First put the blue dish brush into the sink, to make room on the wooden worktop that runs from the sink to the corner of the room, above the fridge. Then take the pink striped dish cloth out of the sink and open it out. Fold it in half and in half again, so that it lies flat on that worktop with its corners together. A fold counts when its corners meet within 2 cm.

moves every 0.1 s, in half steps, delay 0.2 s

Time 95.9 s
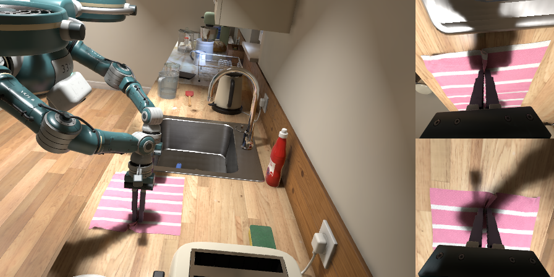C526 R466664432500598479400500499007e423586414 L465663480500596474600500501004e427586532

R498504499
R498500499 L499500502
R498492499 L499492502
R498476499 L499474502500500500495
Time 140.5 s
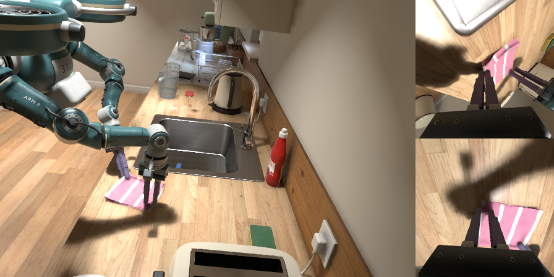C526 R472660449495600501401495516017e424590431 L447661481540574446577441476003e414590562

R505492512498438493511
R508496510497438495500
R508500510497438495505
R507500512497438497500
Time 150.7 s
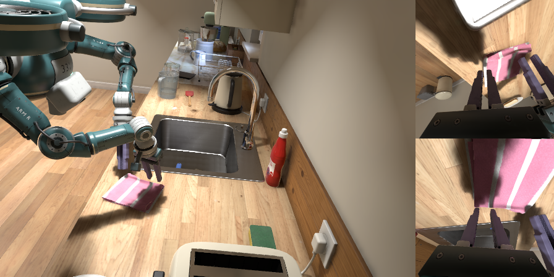C526 R472655475515593534406503533026e414601428 L444654484509589456592475470004e426571557

R499520502 L509528505
R501520502 L504526501502500501500
R501520502 L500522500
R501516502501502498500 L500518500
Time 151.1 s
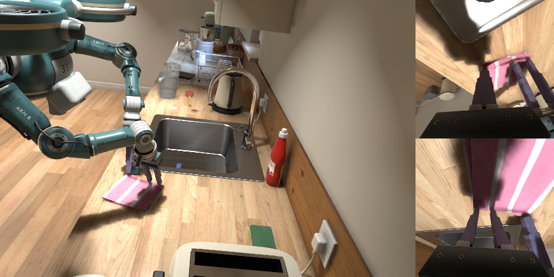C526 R472658476515593534406503533026e414602429 L449658485505590458592479466000e428572553

R501512502 L500512500500500500500
R501508502500500500497
L500502500
hold
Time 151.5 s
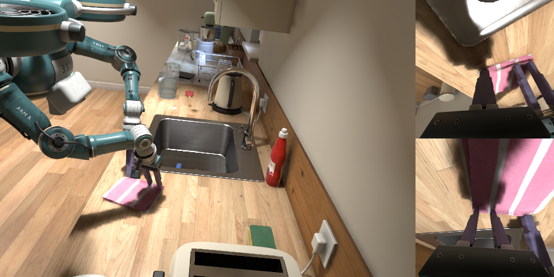C526 R472662476516593534406504534026e414602430 L449662485505591458592479467000e428575552

hold
R498498499 L500498500
R498494499 L500494500e505488497
R499486498 L499486502e503484503
R501476498 L499476502
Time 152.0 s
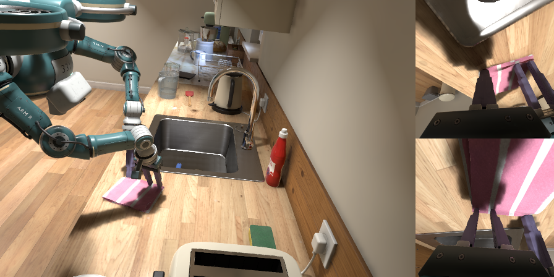C526 R472662477515593534406503534026e414602430 L449662485505591458592479467000e428575552

R499464496 L497464510
R498458493 L492456514
R498460491 L490456520
R498468493 L491466516
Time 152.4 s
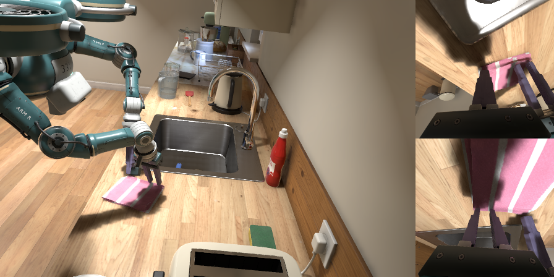C526 R472658476515593534406503534023e414601429 L448658486505591458592479467000e428571553

R499480498 L495480509
L497490503
hold
R500500500 L500500500
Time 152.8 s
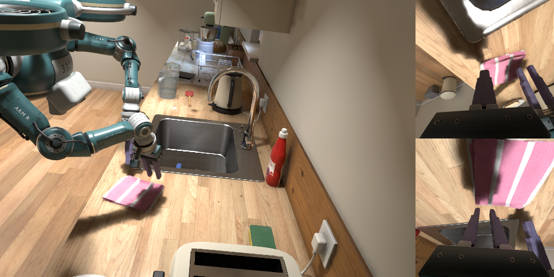C526 R472651475516593534406503534023e415601426 L447651489505591458592479467000e427567558

hold
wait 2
R497494489500500500504 L500494506500500500510
R495486474500500500513 L502484517500500500521
R490472452 L501472534
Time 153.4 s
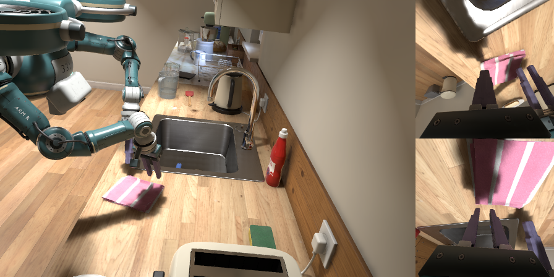C526 R472651475515593534406503534023e415601426 L447650489505591458592479467000e427567558

R485462434501500498520 L500462546500500500533
R481458418497498497500 L504458553
R479460409490494497512 L507458558502500499528
R476460404484492498500 L509462558507498496500
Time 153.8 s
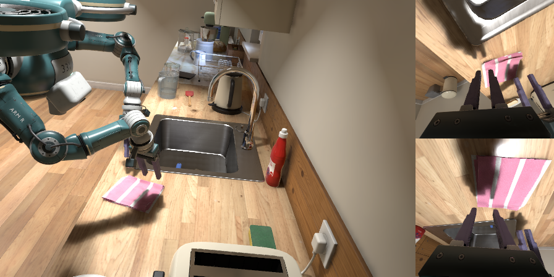C526 R470646467516593534406504534043e413601419 L447646495506591458592479467021e424563564

R474462398480490499512e494490463 L511464559510498494524e473468532
R471462393476488498500e482478437 L513466559510498494500
R473464395476486496512e480468428 L515466560510498494518
R473464395474486495500e478454419 L513468558510498494500
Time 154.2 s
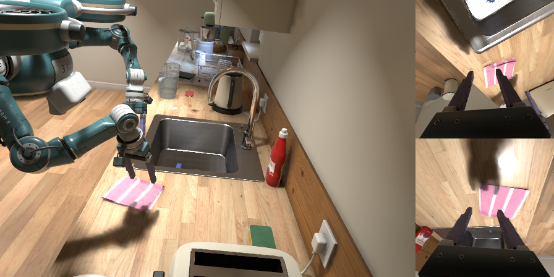C526 R465638448517595526405509529064e409600408 L449638506508592461592478467057e418558572

R475466402478488496506e477456432 L512470555510498494508
R480472422482490497500e480458445 L511476544507498496500
R486482446488494499500e486466461 L508484531505498497500
R493492473e493478479
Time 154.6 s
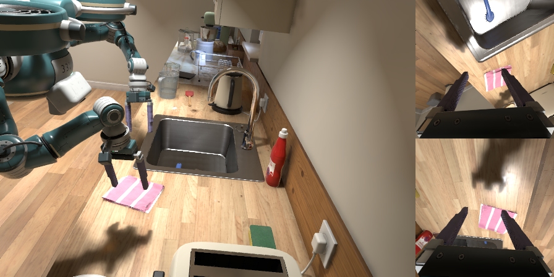C526 R460631428519597513403516519080e405593394 L451631517513594467591476467080e412554577

Re498490491 Le497506503
L500500500
hold
hold
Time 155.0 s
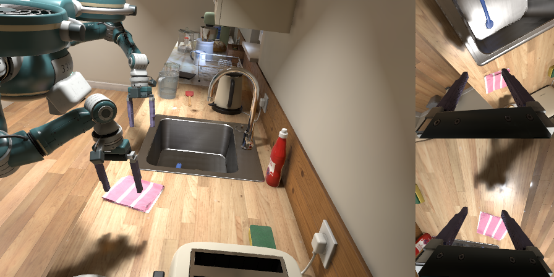C526 R458628421519598508403518515080e402588388 L452629521514594469591475467080e409553579

hold
hold
hold
hold
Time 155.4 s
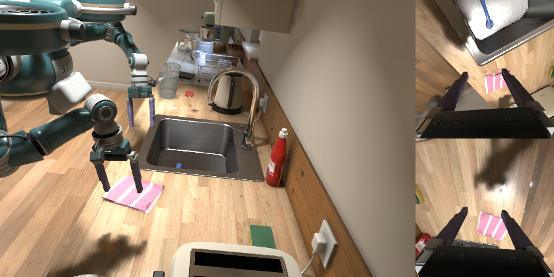C526 R458628421519598508403518515080e402588388 L452629521514594469591476467080e409554579

hold
hold
hold
hold
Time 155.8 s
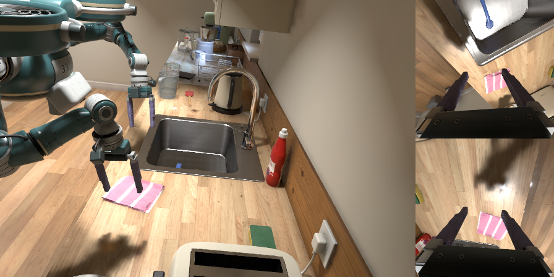C526 R458628421519598508403518515080e402588388 L452629521514594469591476467080e409554579

done
